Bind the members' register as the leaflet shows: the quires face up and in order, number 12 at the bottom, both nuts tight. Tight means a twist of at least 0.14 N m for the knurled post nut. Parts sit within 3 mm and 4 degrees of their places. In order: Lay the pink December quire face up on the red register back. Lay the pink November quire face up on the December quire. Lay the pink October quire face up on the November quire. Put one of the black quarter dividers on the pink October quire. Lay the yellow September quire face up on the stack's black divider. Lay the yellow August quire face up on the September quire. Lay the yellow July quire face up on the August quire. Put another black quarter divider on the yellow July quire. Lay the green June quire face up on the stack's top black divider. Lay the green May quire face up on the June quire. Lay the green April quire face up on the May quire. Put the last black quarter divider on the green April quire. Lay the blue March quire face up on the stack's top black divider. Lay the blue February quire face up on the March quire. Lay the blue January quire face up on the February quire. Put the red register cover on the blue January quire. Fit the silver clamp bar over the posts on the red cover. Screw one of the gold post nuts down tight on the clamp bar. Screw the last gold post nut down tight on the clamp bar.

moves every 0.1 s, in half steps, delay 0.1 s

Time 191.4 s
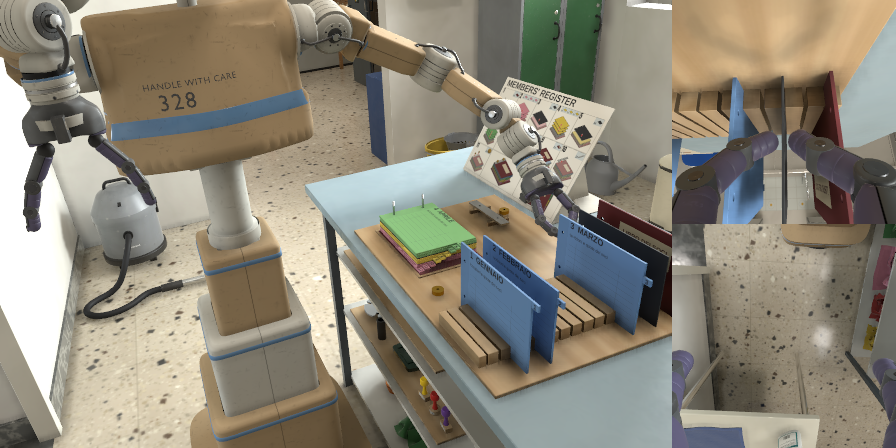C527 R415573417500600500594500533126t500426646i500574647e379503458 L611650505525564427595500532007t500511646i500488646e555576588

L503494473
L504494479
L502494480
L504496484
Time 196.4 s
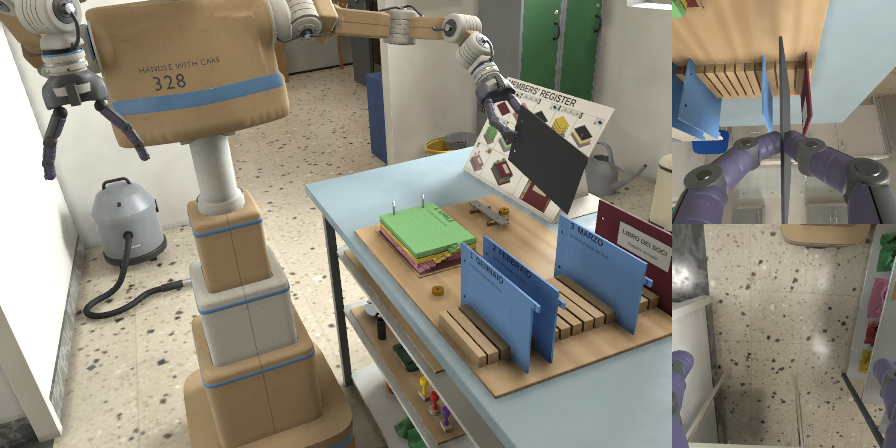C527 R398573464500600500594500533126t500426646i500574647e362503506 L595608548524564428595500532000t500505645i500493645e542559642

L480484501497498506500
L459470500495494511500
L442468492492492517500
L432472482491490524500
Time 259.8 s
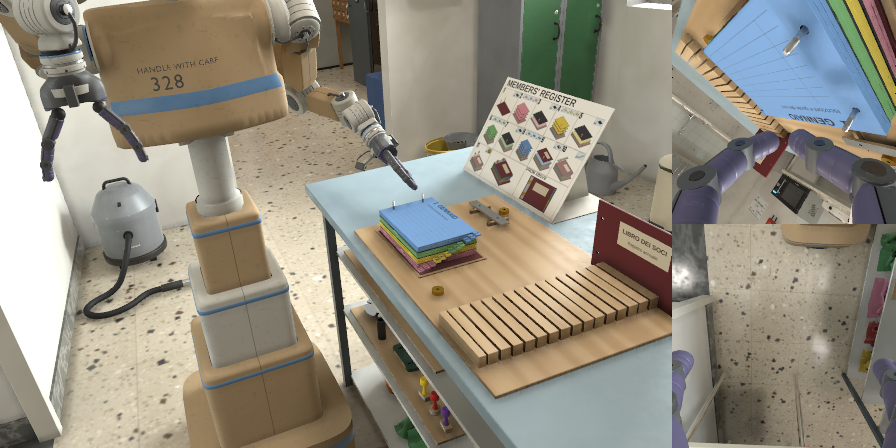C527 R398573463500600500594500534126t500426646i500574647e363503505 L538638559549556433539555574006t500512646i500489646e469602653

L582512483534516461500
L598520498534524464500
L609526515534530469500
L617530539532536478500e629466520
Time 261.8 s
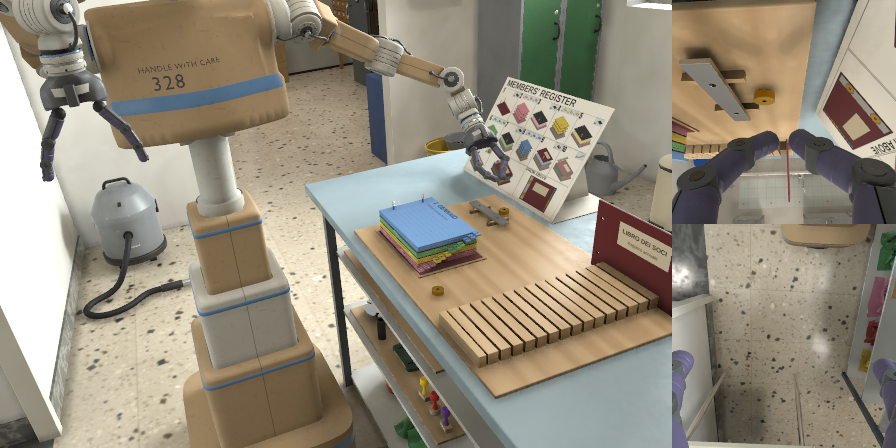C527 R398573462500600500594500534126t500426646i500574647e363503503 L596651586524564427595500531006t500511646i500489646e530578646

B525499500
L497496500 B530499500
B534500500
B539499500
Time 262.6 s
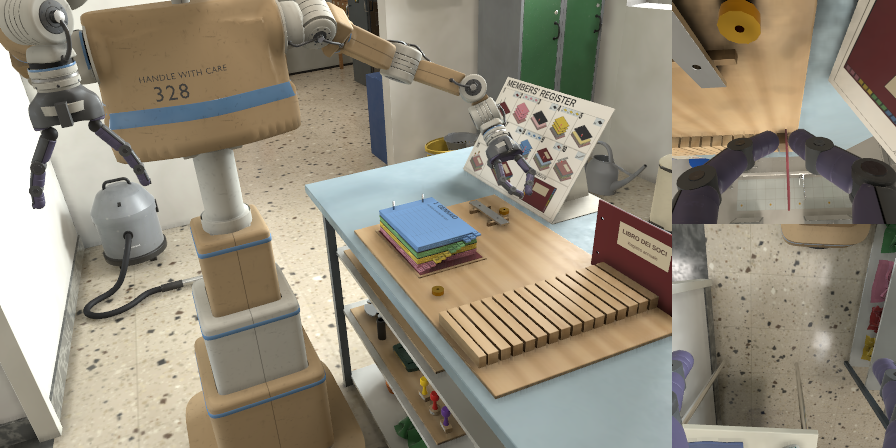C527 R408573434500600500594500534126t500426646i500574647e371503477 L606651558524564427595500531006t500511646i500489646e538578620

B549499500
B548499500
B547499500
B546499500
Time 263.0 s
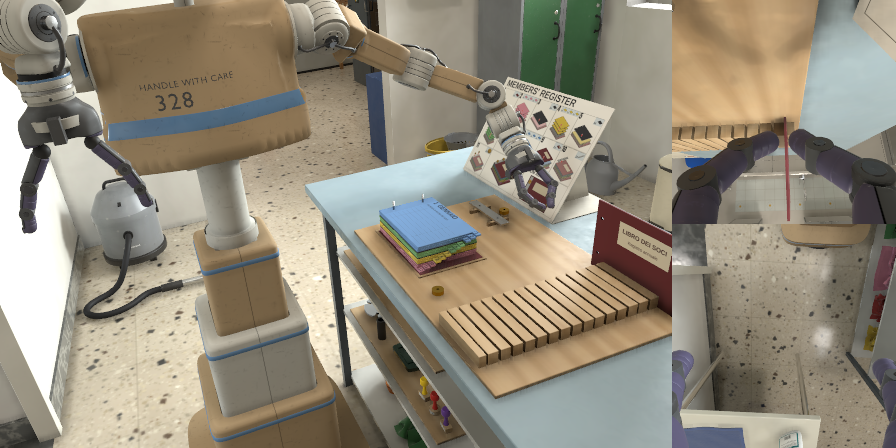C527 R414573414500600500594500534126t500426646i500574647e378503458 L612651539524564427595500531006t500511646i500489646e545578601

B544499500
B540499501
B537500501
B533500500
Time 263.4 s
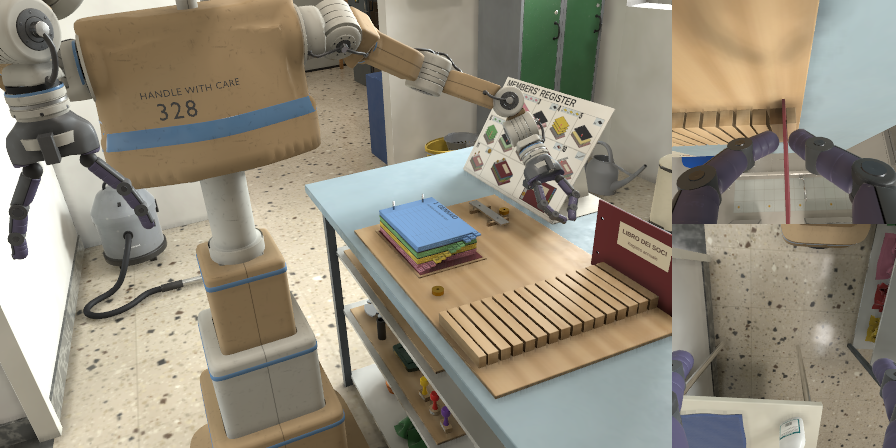C527 R420573397500600500594500534126t500426646i500574647e383503440 L618651522524564427595500532006t500511646i500489646e551578583

B529499500
B523499500
B517500500
B512500500
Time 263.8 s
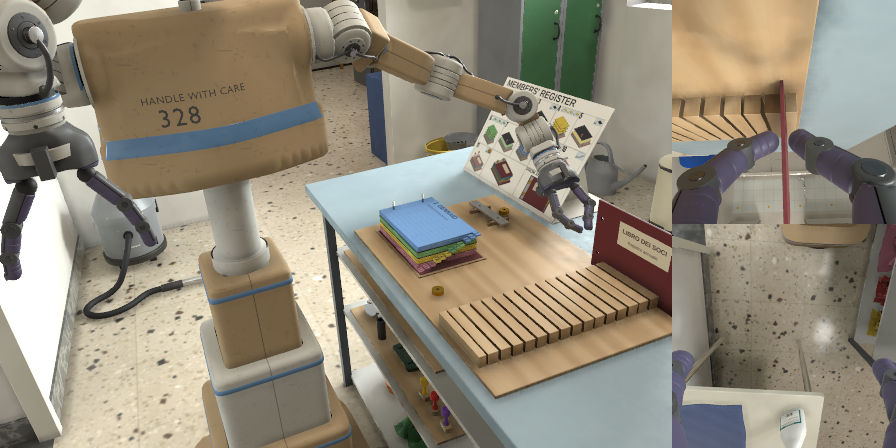C527 R424573386500600500594500534126t500426646i500574647e387503429 L622651511524564427595500532006t500511646i500489646e555578572

hold
hold
hold
hold
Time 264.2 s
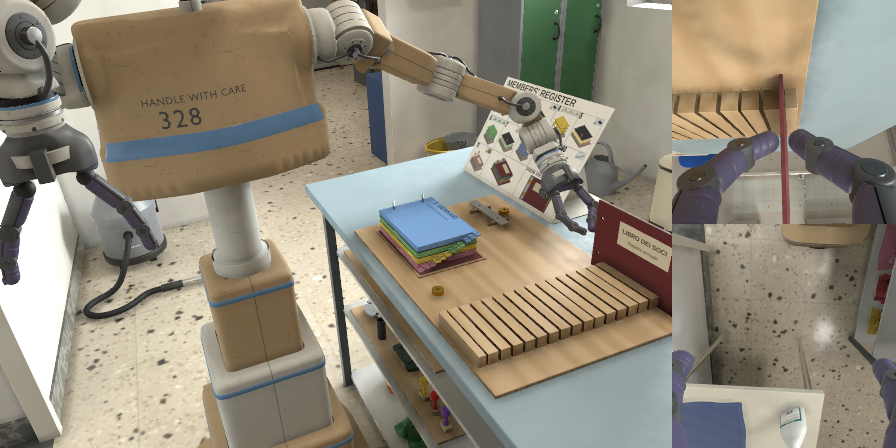C527 R424573385500600500594500534126t500426646i500574647e388503426 L622651510524564427595500532006t500511646i500489646e556578569

hold
hold
hold
hold
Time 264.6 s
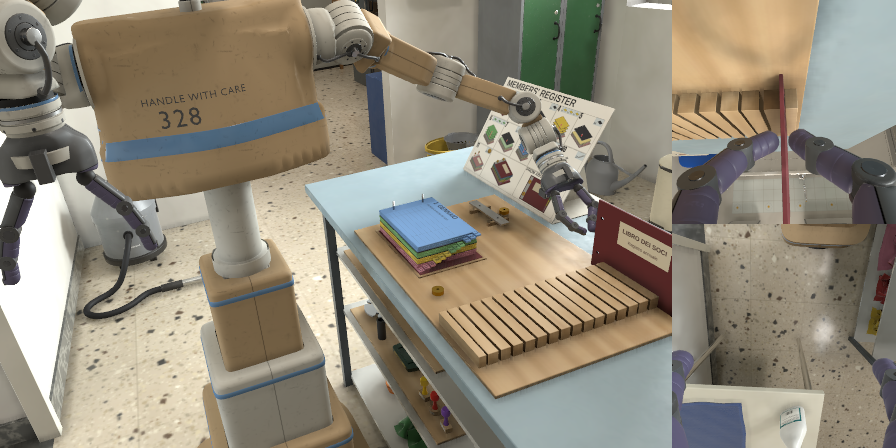C527 R424573384500600500594500534126t500426646i500574647e389503426 L622651509524564427595500532006t500511646i500489646e556578569

L500490489
L502488474
L505488469
L505492474
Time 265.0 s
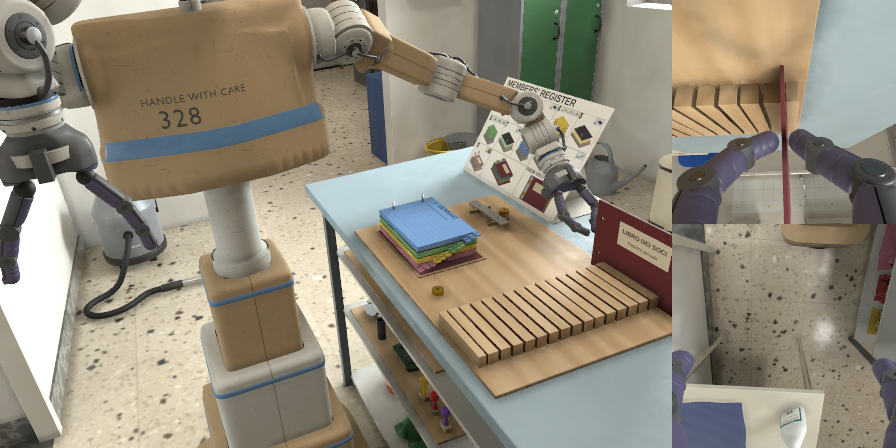C527 R424573385500600500594500534126t500426646i500574647e389503426 L623650506524564427595500532006t500511646i500489646e556578568

L505494480
L502496486
hold
hold
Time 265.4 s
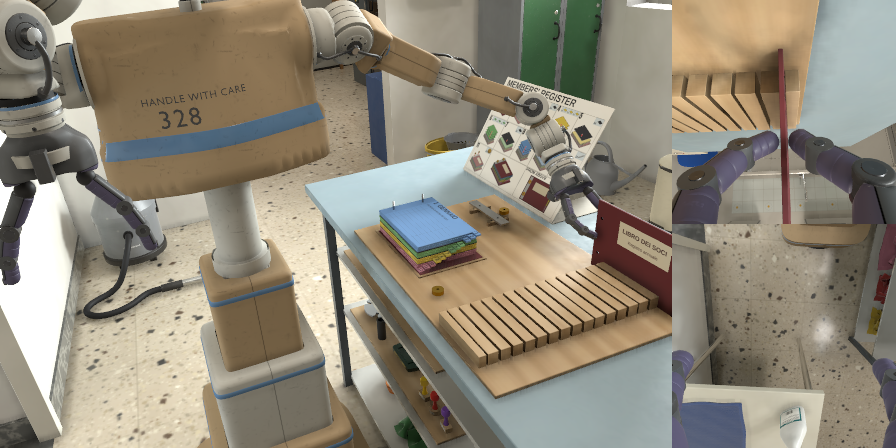C527 R424573384500600500594500534126t500426646i500574647e389503426 L625649502524564427595500532006t500511646i500489646e558579565

hold
hold
hold
L494496500
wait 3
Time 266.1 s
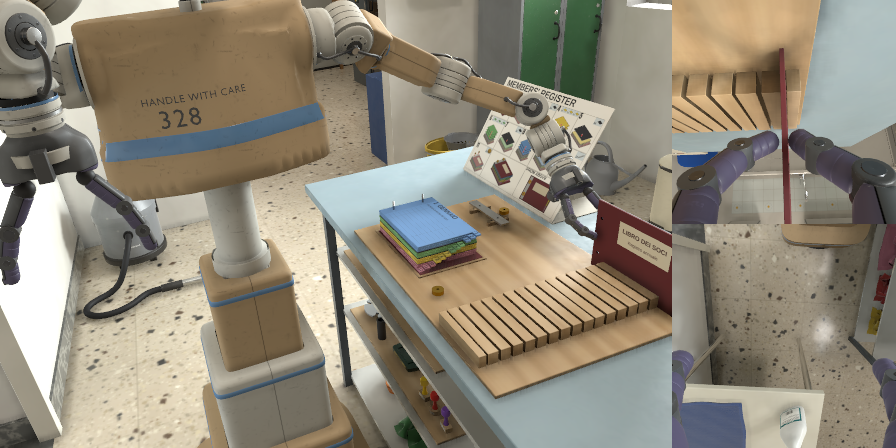C527 R424573385500600500594500534126t500426646i500574647e389503426 L624649502524564427595500532006t500511646i500489646e558579565

Lt500494500i500505500
hold
Lt500497500i500505500
Lt500494497i500509496
Lt500482490i500525485
Lt500472482i500538473
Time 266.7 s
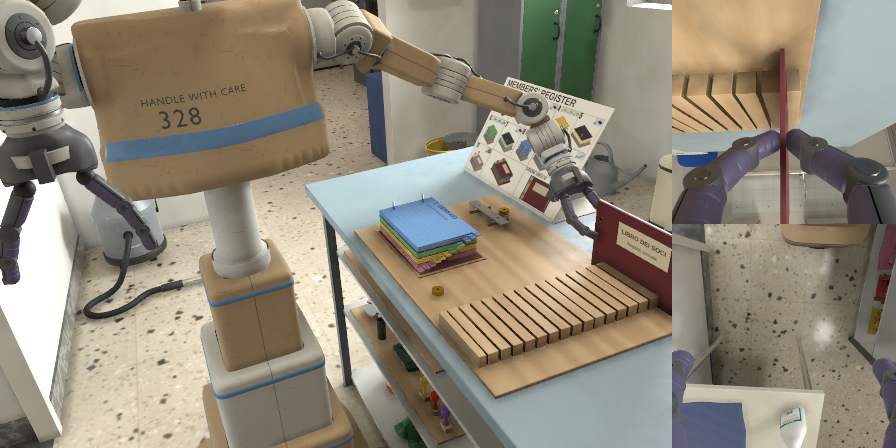C527 R424573385500600500594500534126t500426646i500574647e389503426 L624649502524564427595500532000t500508647i500492647e558579565

L496484502t500470480i500540469
L496464504i500540469
L495444509
L493426510
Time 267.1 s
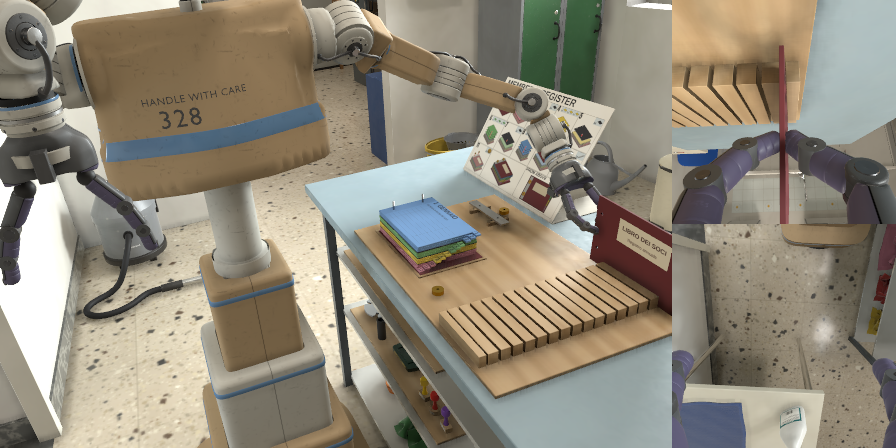C527 R424573384500600500594500534126t500426646i500574647e388503426 L624645502524565428595500532000t500506645i500493646e557578567

L493420510
L495418509
L495424509
L496436507
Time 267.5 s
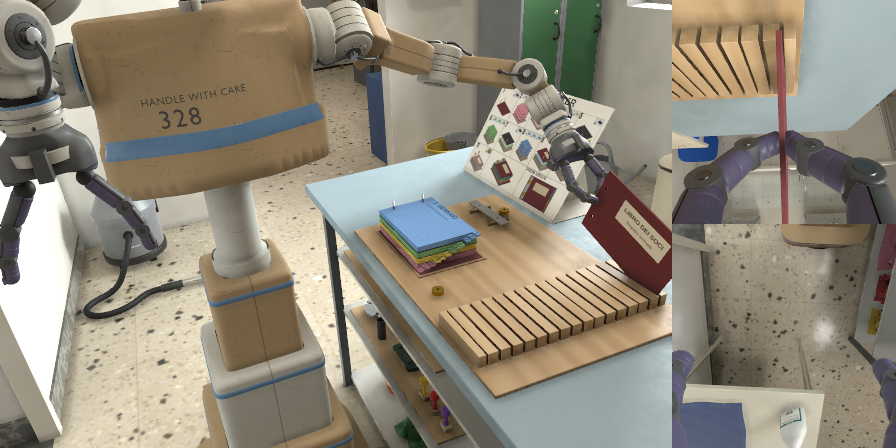C527 R424573385500600500594500534126t500426646i500574647e389503426 L624630504525565428595499532000t500504644i500495645e556572574

L496444507t500475483i500537471
L495450506
L495450506
L495446506
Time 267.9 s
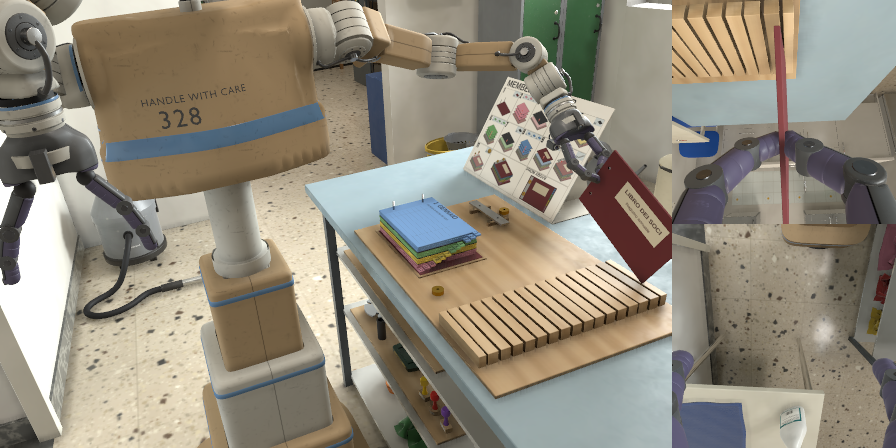C527 R424573385500600500594500534126t500426646i500574647e389503426 L623619505524565428595500532000t500504644i500494645e555568577

L496448507
L496452504e506494497
L497464503e505498494
L496480502e504500496
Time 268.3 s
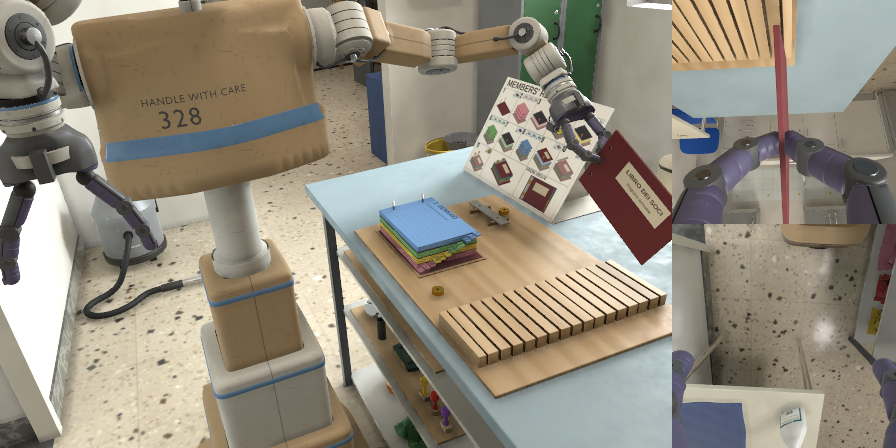C527 R424573385500600500594500534126t500426646i500574647e389503426 L623609506525565428595500532000t500504645i500494645e555566578

hold
hold
hold
B498500500
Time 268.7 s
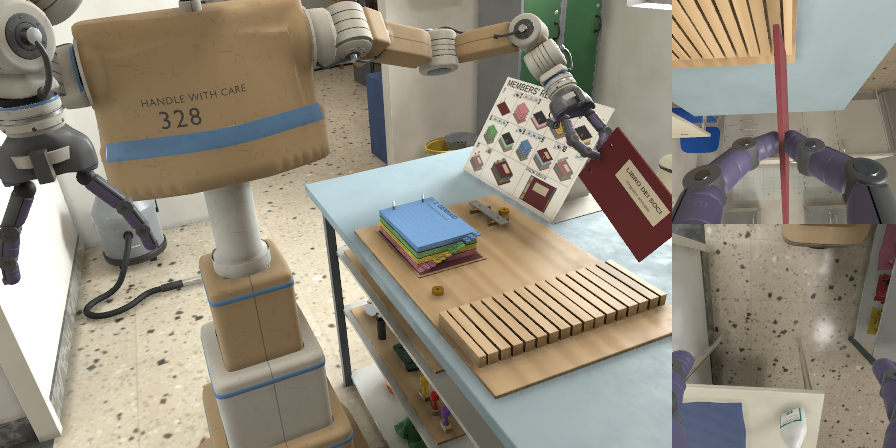C527 R424573385500600500594500534126t500426646i500574647e389503426 L623608506524565428595500532000t500505645i500493645e556566578

B490500500
B479500500
L495494509 B468501500
B459501500
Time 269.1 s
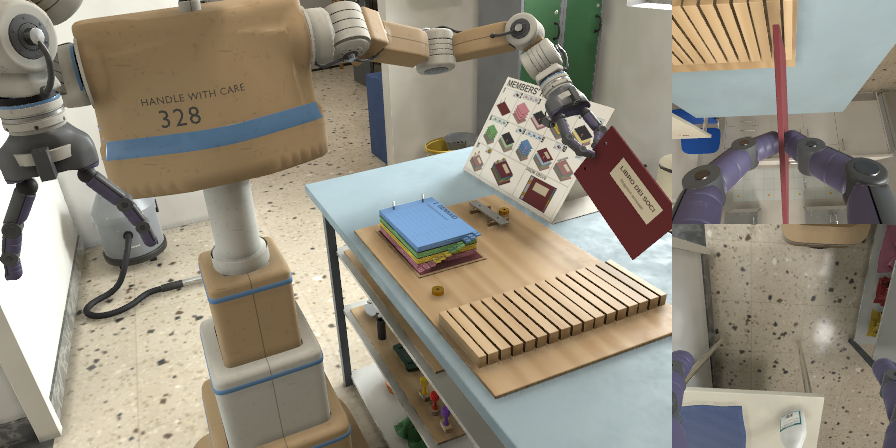C527 R423573389500600500594500534126t500426646i500574647e387503430 L621608511524565428595500532000t500506645i500492645e554566582

L497494506497498500500 B450500500
L497496500 B441500501
B436501501
B433501500
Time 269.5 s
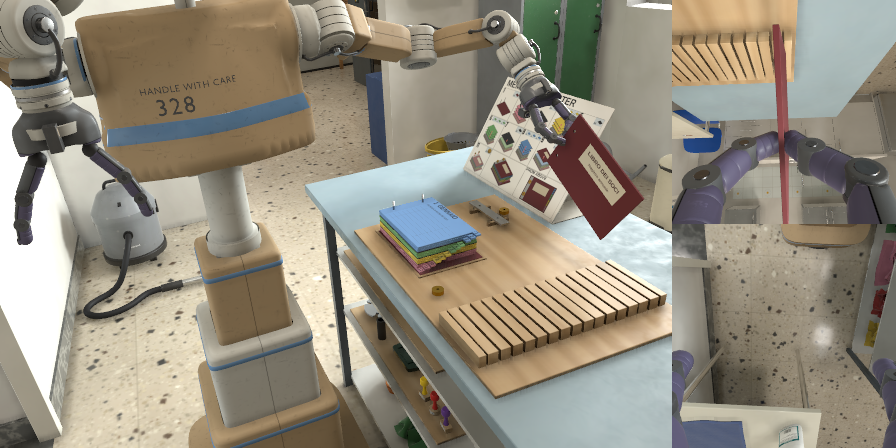C527 R414573414500600500594500534126t500426646i500574647e378503456 L612608537525564427595500532000t500506645i500492645e544566609

B432501500
B431501500
B433501501
B437501501
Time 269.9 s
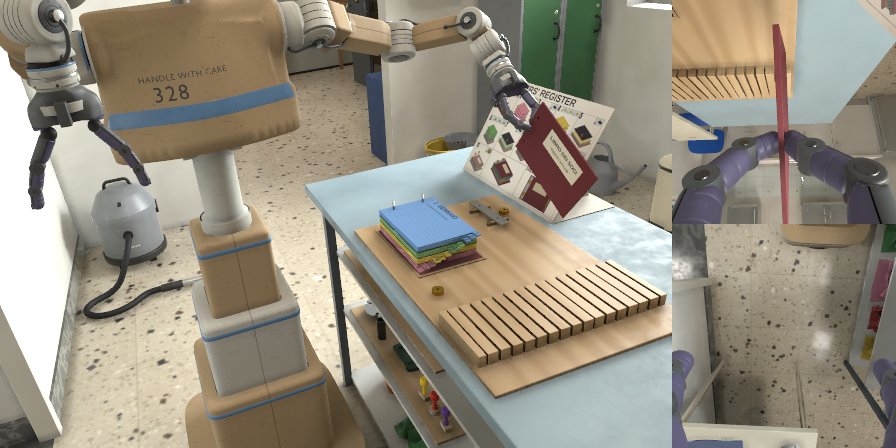C527 R406573438500600500594500534126t500426646i500574647e371503476 L604608560525564427595500532000t500506645i500492645e538566629

B445501500
B453501500
B461500500
B471500500
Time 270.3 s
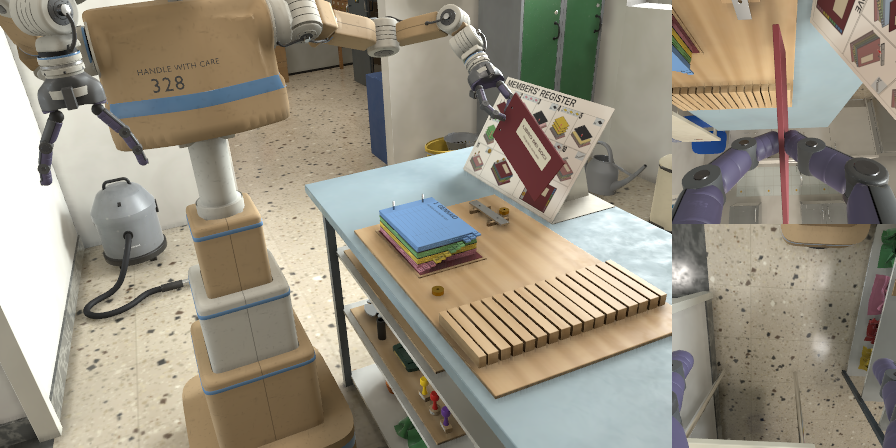C527 R399573460500600500594500534126t500426646i500574647e364503499 L597608582525564427595500533000t500506645i500492645e530566651

B483500500
hold
hold
hold
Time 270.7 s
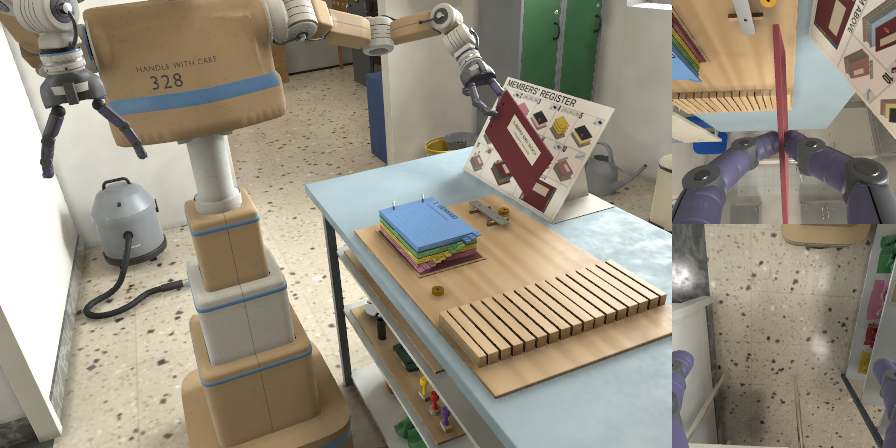C527 R396573466500600500594500534126t500426646i500574647e361503507 L594608588525564427595500533000t500506645i500492645e527566659

hold
hold
hold
hold
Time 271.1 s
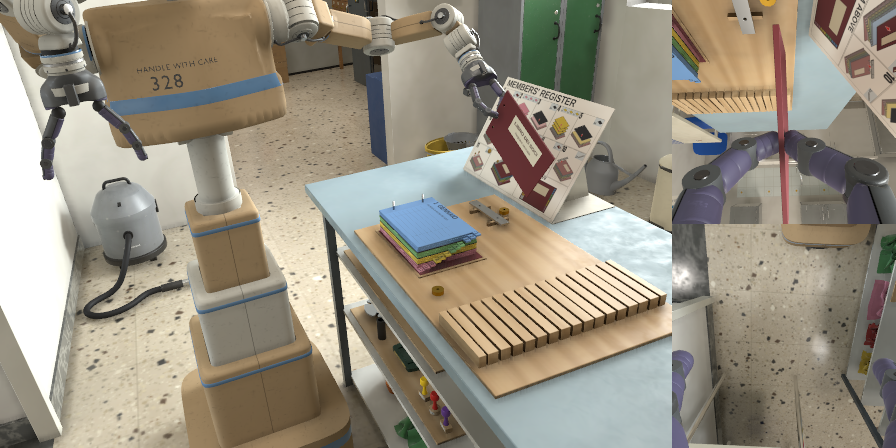C527 R397573465500600500594500534126t500426646i500574647e361503507 L595608588525564427595500533000t500506645i500492645e527566659

hold
L501480484
L503464465499500501500
L501454443499498504500i500541469
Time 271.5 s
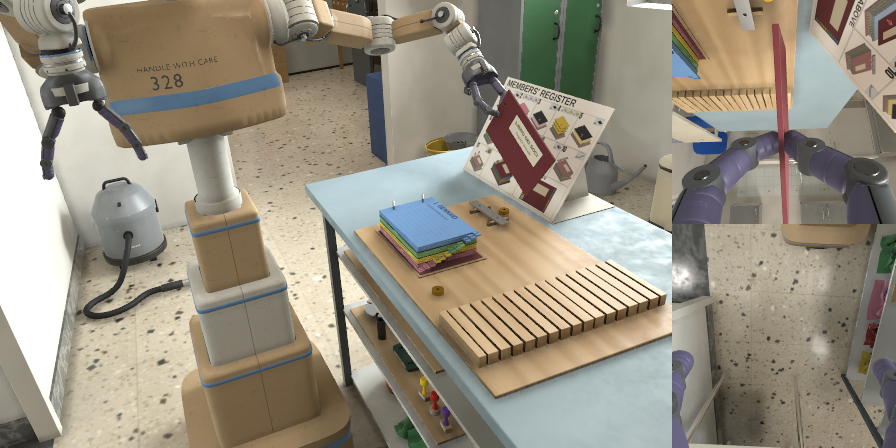C527 R397573465500600500594500534126t500426646i500574647e361503506 L595606585525564427595500532000t500506645i500492645e528566659

L496450428499496510500
L483452416496494516500
L472458410495492520500
L460468408494488527500
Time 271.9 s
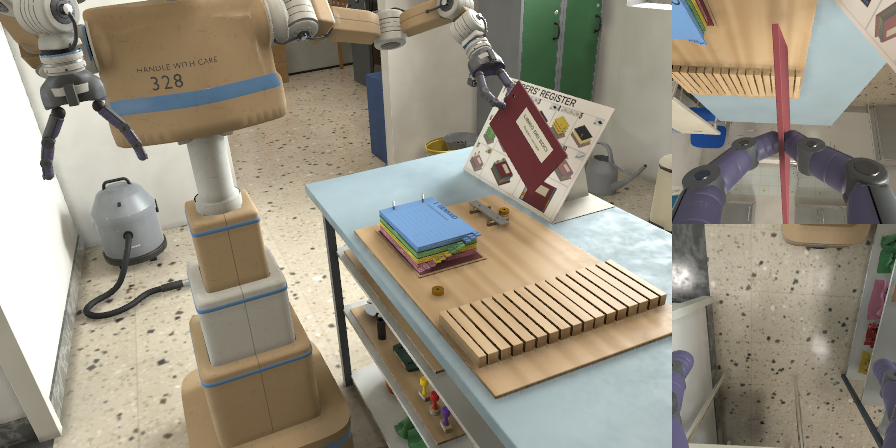C527 R397573465500600500594500534126t500426646i500574647e361503506 L594597569521565427593509536000t500506645i500492646e534561652

L450476410493486531500
L441488417490484531500
L435498426488482530500
L430506434485482530500e504504490
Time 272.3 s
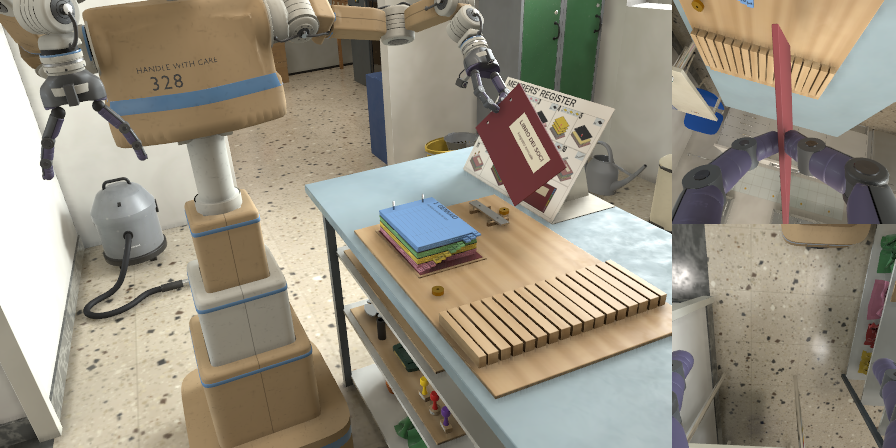C527 R397573465500600500594500534126t500426646i500574647e361503506 L584594550515566426584530545000t500506645i500492646e539558644

L427510443483482530500e499510499
L426518456481482529500
L427522464480482528500
L428524474477484525500
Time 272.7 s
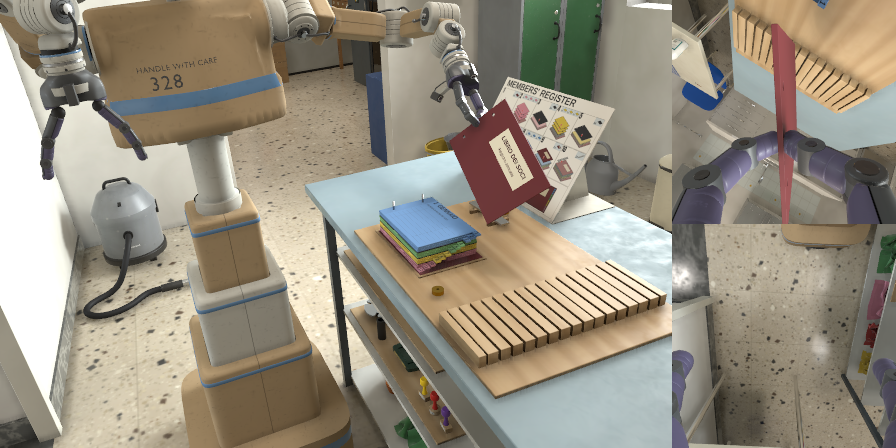C527 R397573465500600500594500534126t500426646i500574647e361503507 L568598537513559421566554551000t500505645i500492646e538562644

L429528483474484525500
L433530492474484525500
L436530501474484525500
L442530509474484522500
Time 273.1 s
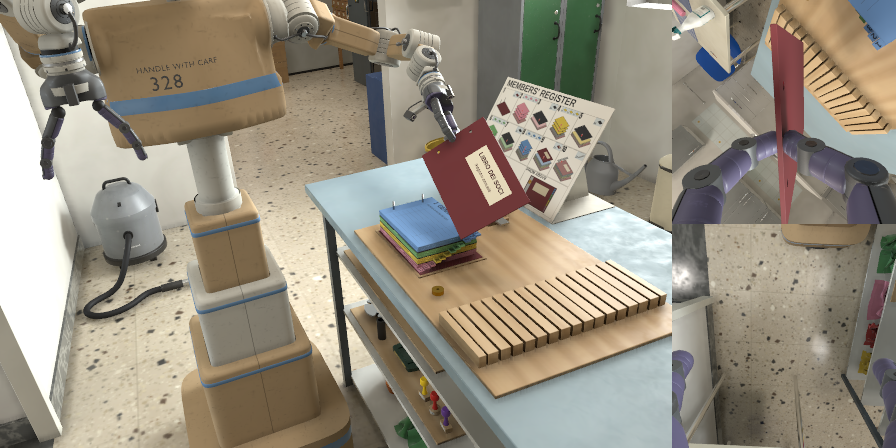C527 R397573465500600500594500534126t500426646i500574647e361503507 L555604534513549414551571548000t500505645i500492646e532573648

L445532515472484521500t500474483i500542467
L448534520471486522500
L453532524471488522500
L456532527470488521500
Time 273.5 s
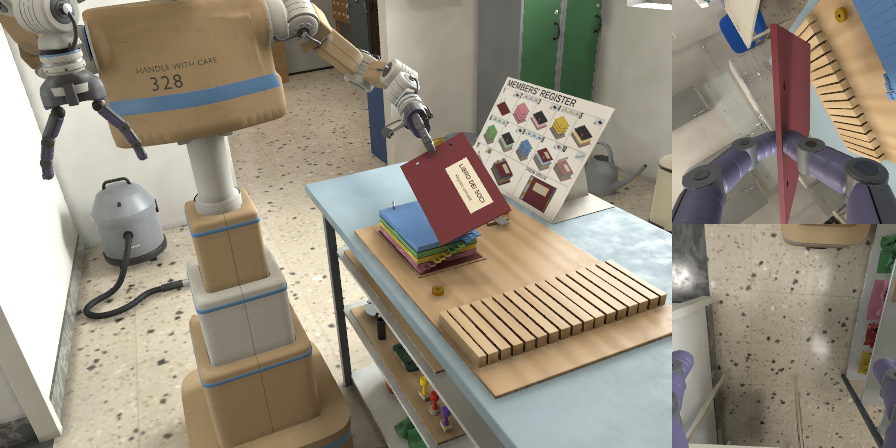C527 R397573465500600500594500534126t500426646i500574647e361503507 L545611537516534407533587537000t500505645i500492646e515589654

L460532531471488519500
L463534537471488519500
L467534544471488519500
L468538555470488521500
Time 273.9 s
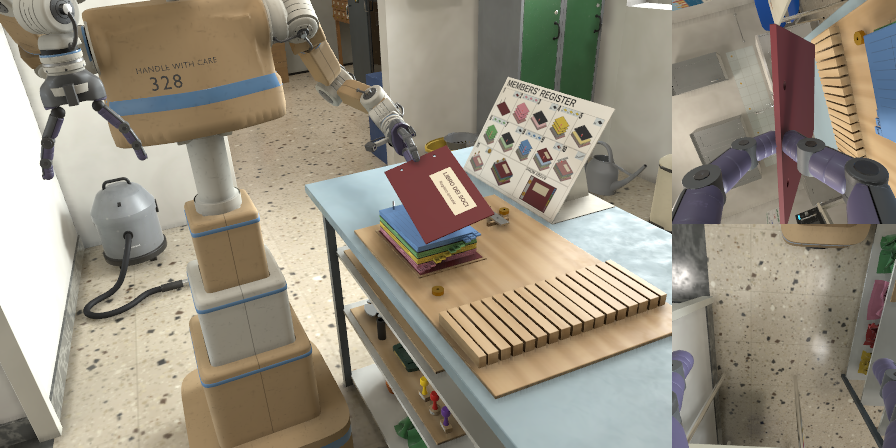C527 R397573465500600500594500534126t500426646i500574647e361503507 L537618544521517404516596520000t500505645i500492646e494597658

L468542566471490519500
L474544572476492516500
L484538573483494512500
L492528561489498506500
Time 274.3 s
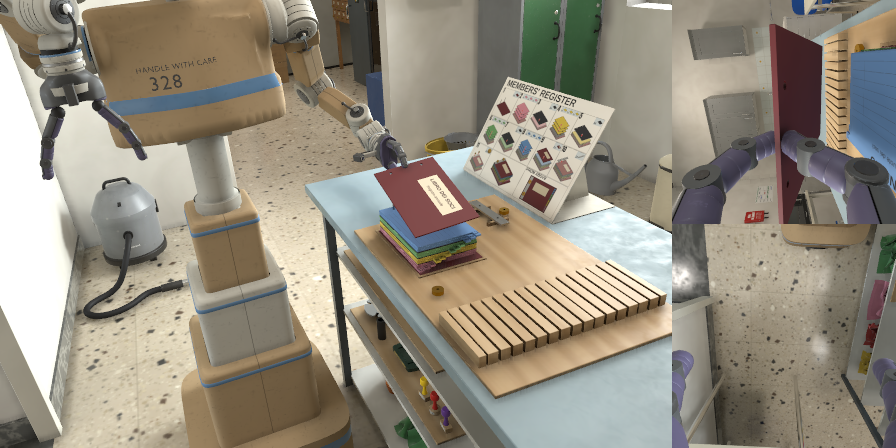C527 R396573465500600500594500534126t500426646i500574647e361503507 L532627558527503404502600503000t500505644i500491646e478598661

L497520547494500503500t500475485
L498510526
hold
hold
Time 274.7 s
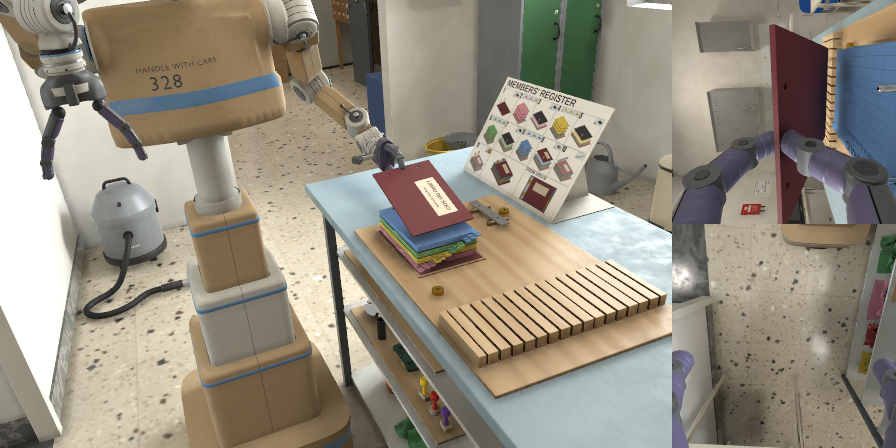C527 R397573465500600500594500534126t500426646i500574647e361503507 L531631566527500404500600500000t500505644i500491647e475596664

hold
L507504498499504501500
L515512495499506501500i500543465
L513520495499504501500
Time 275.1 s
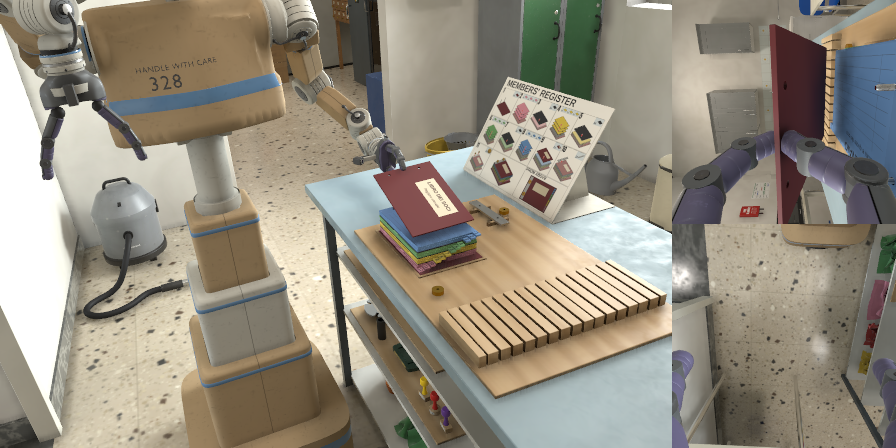C527 R396573465500600500594500534126t500426646i500574647e361503507 L533633565525500403499600500000t500505644i500491646e478596663

L503528500
L496540502
L496548502
L497546500
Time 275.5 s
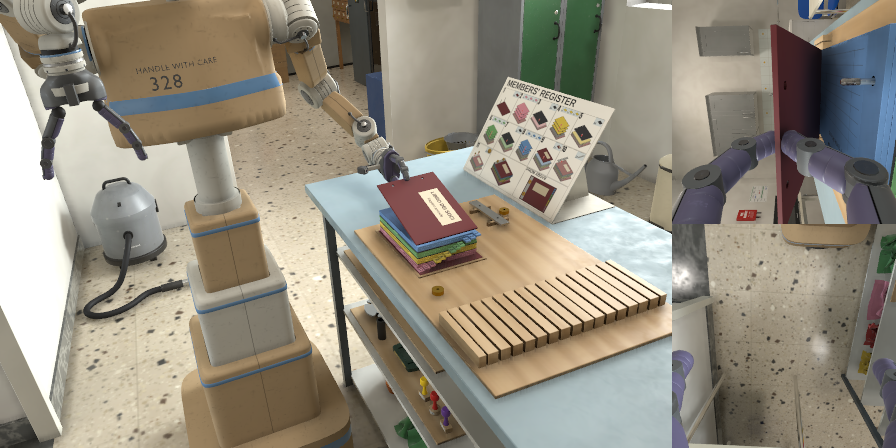C527 R397573465500600500594500534126t500426646i500574647e361503507 L534640565524500403499600499000t500505645i500491646e481599660

L500536500i500544464
L497520500
hold
hold
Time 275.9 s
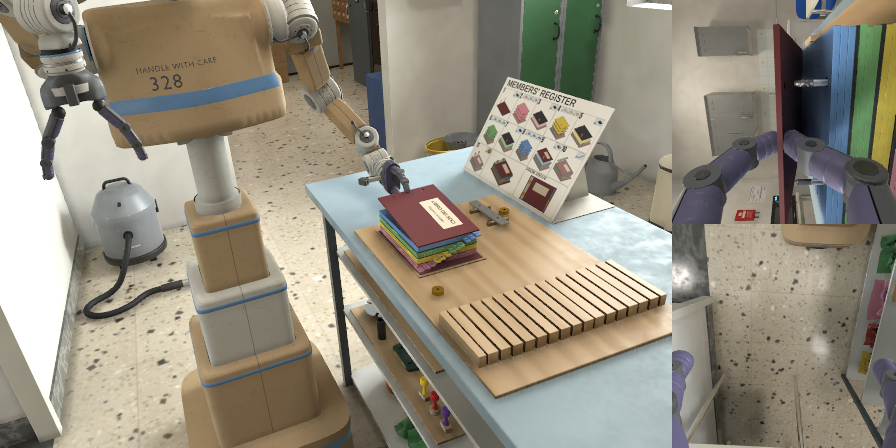C527 R397573465500600500594500534126t500426646i500574647e361503507 L534647565524500403499600499000t500505645i500492646e483601656

L499496501
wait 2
L499498501
L500498503
hold
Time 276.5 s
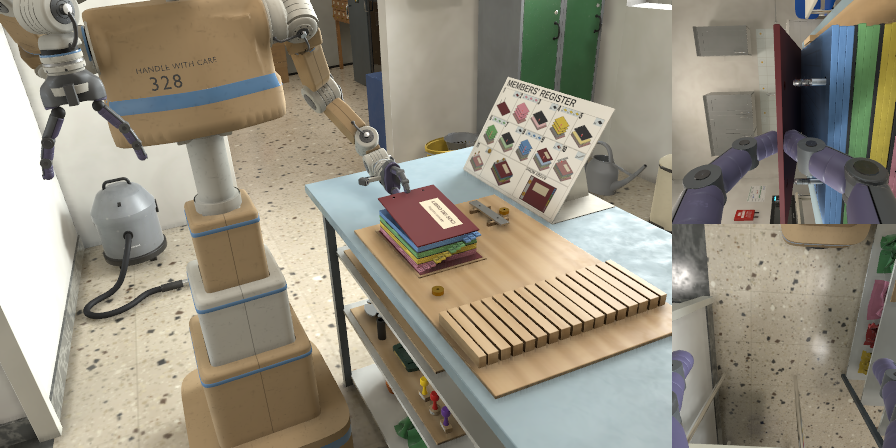C527 R397573465500600500594500534126t500426646i500574647e361503507 L534647565524500403499600499000t500506645i500492646e483601656

hold
hold
L497498500500502500500
L496502499500504500500
L496504499
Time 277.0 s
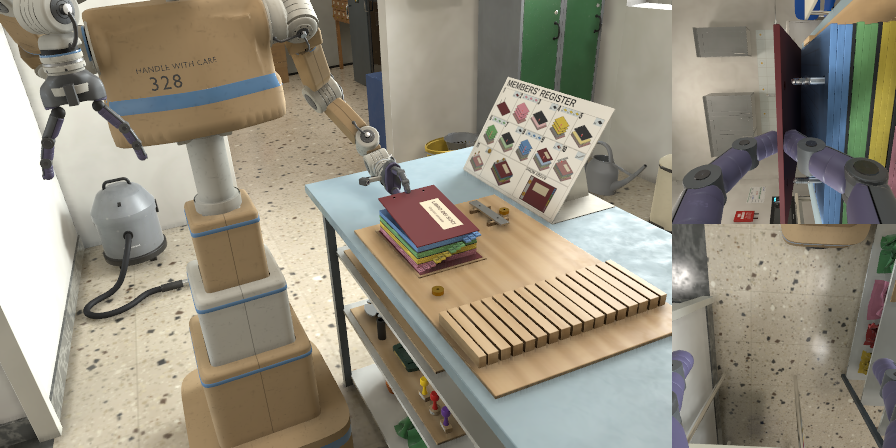C527 R397573465500600500594500534126t500426646i500574647e361503507 L534647565523500403498600500000t500506645i500492646e484601656

L496506499
L497506500
L499504501
hold
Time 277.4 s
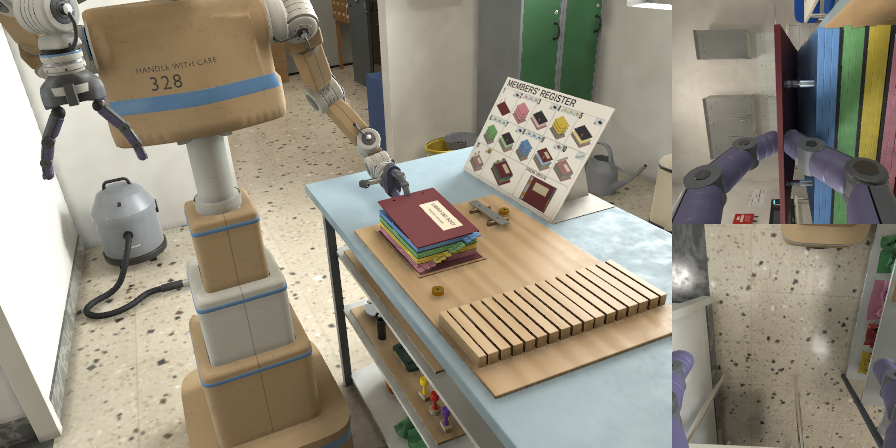C527 R397573465500600500594500534126t500426646i500574647e361503507 L534649565523500403498600499000t500506645i500492646e485602655

Lt500473482i500536473
L499498499
hold
Lt500479487i500530480
L499496499509500503500t500493496i500512494
L499496499517500505500t500501500i500500499
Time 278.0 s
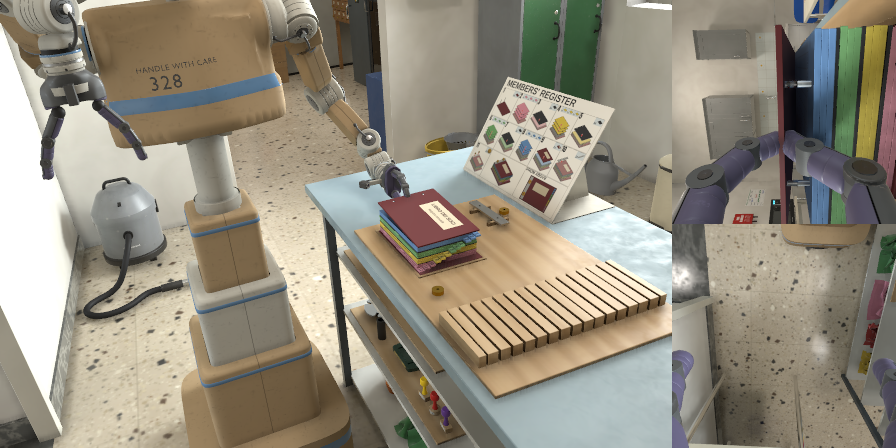C527 R397573465500600500594500534126t500426646i500574647e361503507 L534649565523500403498600500000t500504645i500494645e485602655

L500494497524500509500t500503500i500499500
L501492496530500512500i500499500
L500492494536500512500i500500499
L498492496536500512500i500501499
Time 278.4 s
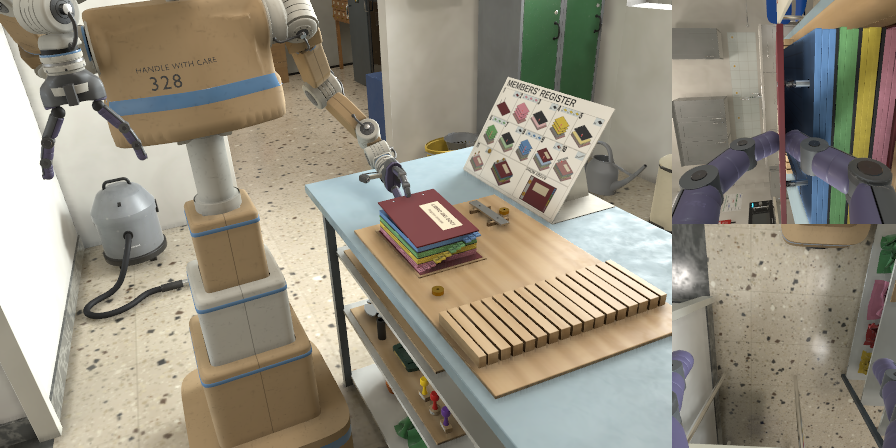C527 R396573465500600500594500534126t500426646i500574647e361503507 L534649565522518404492598516001t500508645i500490646e484598660

L500492497536500512500i500502499
L500492497536500512500i500502499
L497492500531500510500
L496494507523500508500i500502499
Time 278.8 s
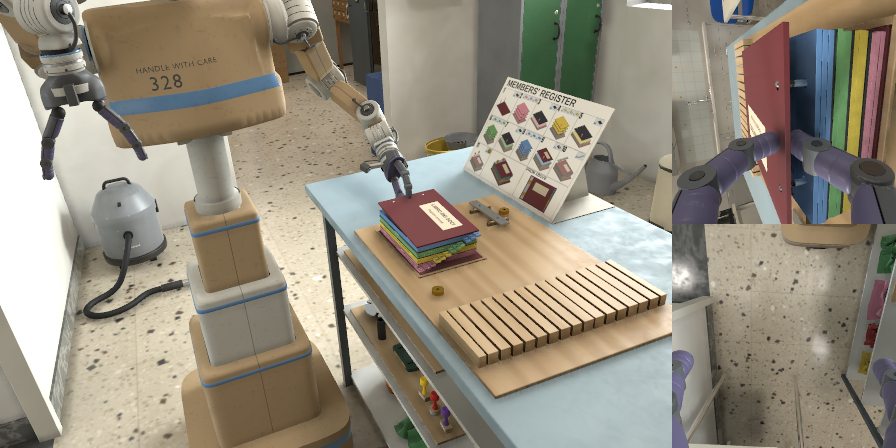C527 R397573465500600500594500534126t500426646i500574647e361503507 L534649564520544412484590541002t500509645i500490645e488594664

L492498517513500504500
L488500527t500497498i500503499
L487506532
L490512526
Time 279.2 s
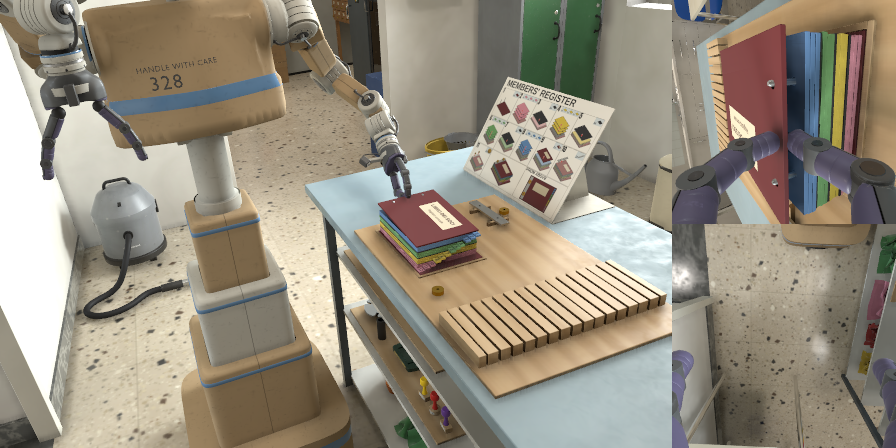C527 R397573465500600500594500534126t500426646i500574647e361503507 L533649567518554418481584551003t500509645i500490645e490590667

Lt500502501i500499501
L496502504t500504502i500498502
Li500497502
Li500498501
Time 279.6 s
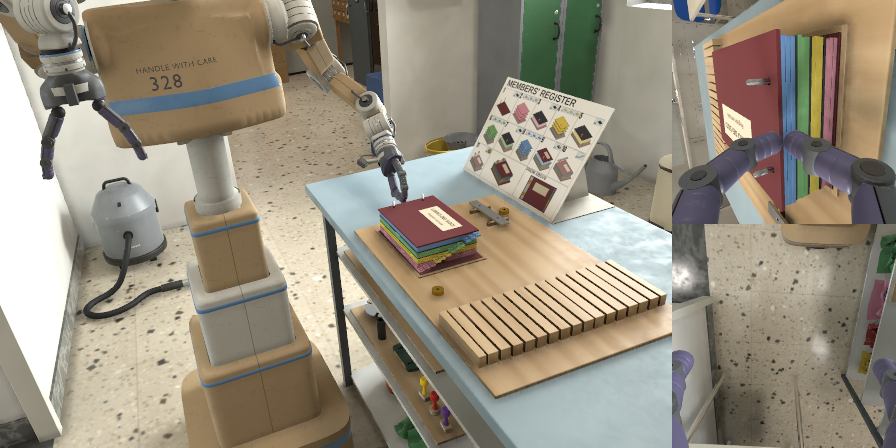C527 R397573465500600500594500534126t500426646i500574647e361503507 L532651570518554418481584551002t500509645i500491646e488589668

Lt500501500
L500496497t500501500
L500498494
L501498493
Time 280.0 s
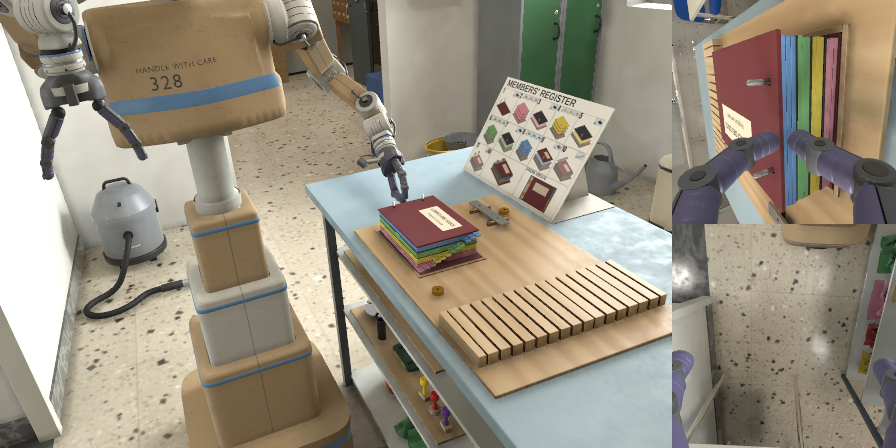C527 R396573465500600500594500534126t500426646i500574647e361503507 L532651570518554418481584551006t500512646i500489647e488590668

L500498494
hold
L499496499
hold
L499496501
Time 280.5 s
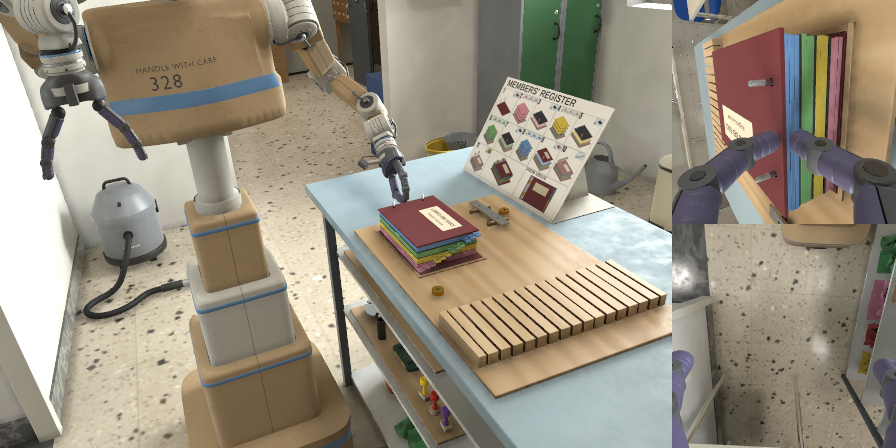C527 R397573465500600500594500534126t500426646i500574647e361503507 L533652569518554418481584551006t500512646i500489647e489590667

L497494503t500506500i500494500
L495482511501500499500t500515500i500485500
L496466519504500493500
L505460515511500480500
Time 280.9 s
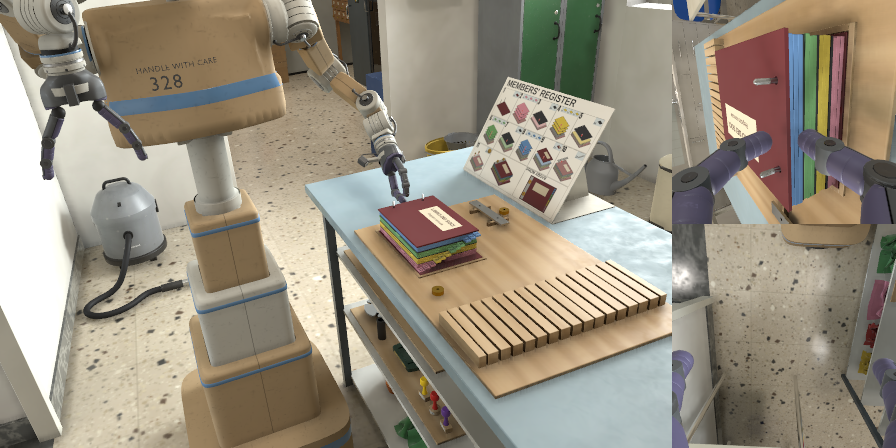C527 R397573465500600500594500534126t500426646i500574647e361503507 L532649570518554418482584552025t500522646i500481647e488589668

L517460505516500466500
L523468496521498457500
L524478492527498454500
L525486491531496455500
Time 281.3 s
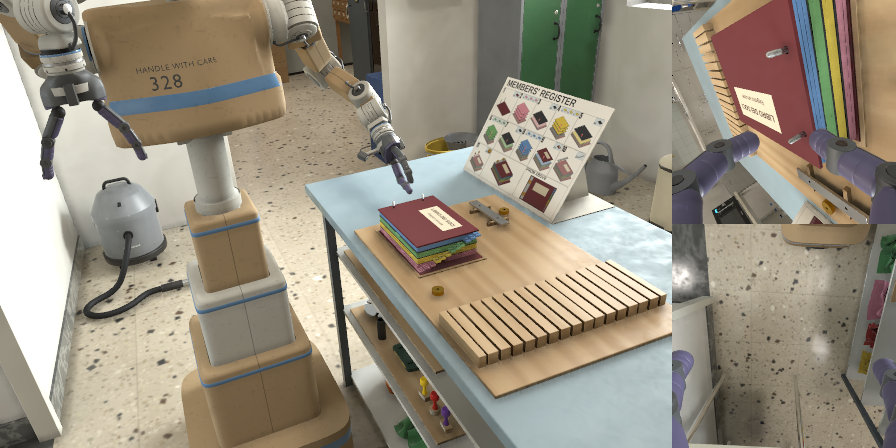C527 R397573465500600500594500534126t500426646i500574647e361503507 L537643571533558426502578562036t500527646i500474647e486587670

L531488491534496455500
L535492489537496458500
L538496486540496460500
L545500484544496467500e477566416
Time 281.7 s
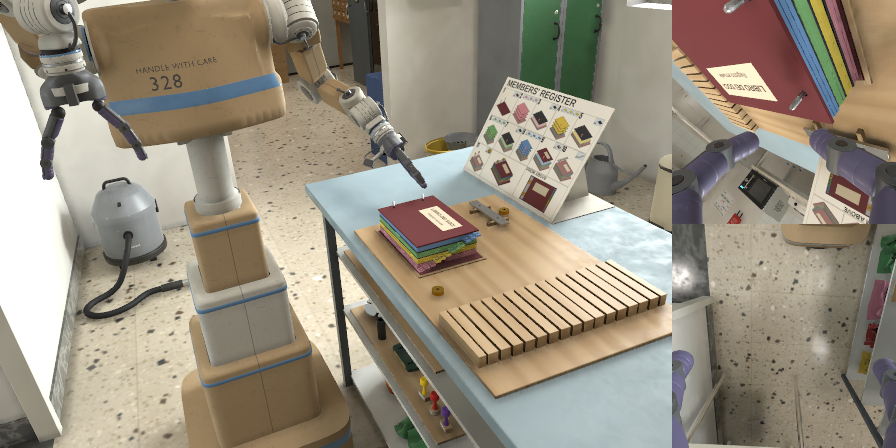C527 R397573465500600500594500534126t500426646i500574647e361503507 L545641569553561442522556580036t500527646i500474647e481596663

L550502484549498472500e493564403
L558506485553502481500
L560510488555508491500
L565510489552514503500e572524420
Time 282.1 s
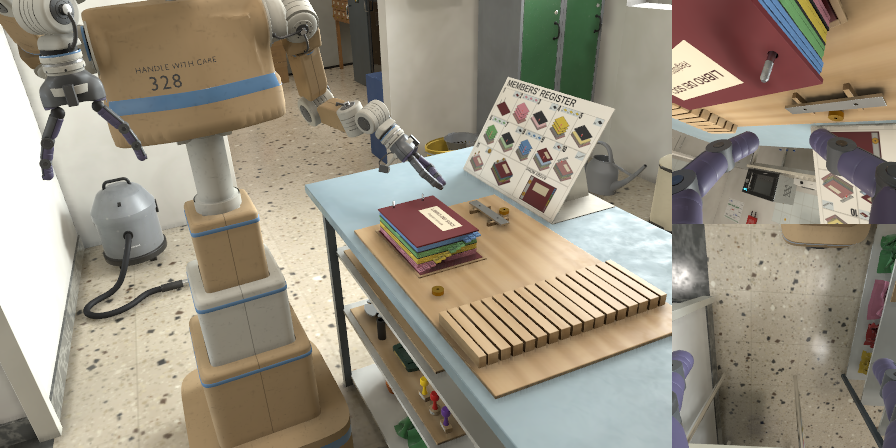C527 R396573465500600500594500534126t500426646i500574647e361503507 L556643566564568464531520593036t500527646i500474647e480608646

L566508494548520510500e551522408
L562508498544526517500
L551508501540530524500
L542510501535532527500
